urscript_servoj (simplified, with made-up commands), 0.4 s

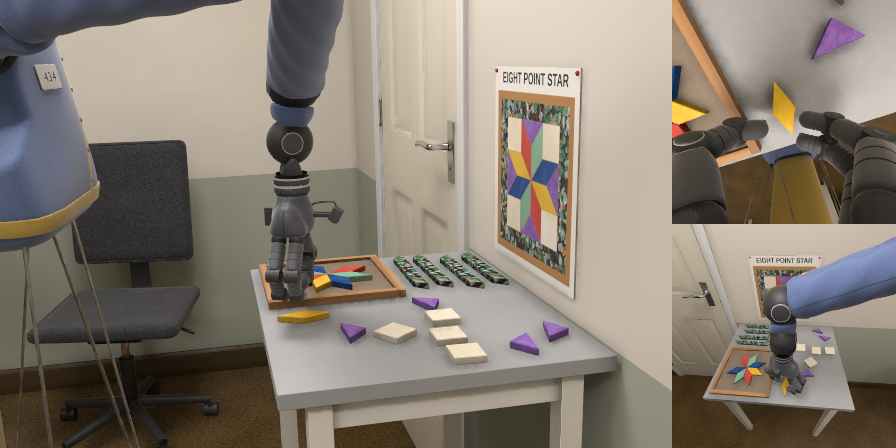R joints 100 29 -118 129 -67 -7 -65, 539 -90 47, -1 0 -100, -31 -95 0, 34, tips 0 -30 158, 15 27 160, -15 27 160. Torso joints 705. Base. Camera 536 -1298 446, 6 97 -22, 100 -7 -4
servoj([1.7429, 0.4989, -2.0559, 2.2439, -1.1652, -0.1205, -1.1390])
rq_move(198)
set_thumb([0.000, -0.030, 0.158])
set_index([0.015, 0.027, 0.160])
set_middle([-0.015, 0.027, 0.160])
set_torso([0.705])
set_base([0.000, 0.000, 0.0000])

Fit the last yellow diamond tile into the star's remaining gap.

servoj([1.7357, 0.5001, -2.0595, 2.2391, -1.1626, -0.1283, -1.1459])
rq_move(202)
set_thumb([0.000, -0.028, 0.159])
set_index([0.015, 0.026, 0.160])
set_middle([-0.015, 0.026, 0.160])
set_base([0.000, 0.000, -0.0001])
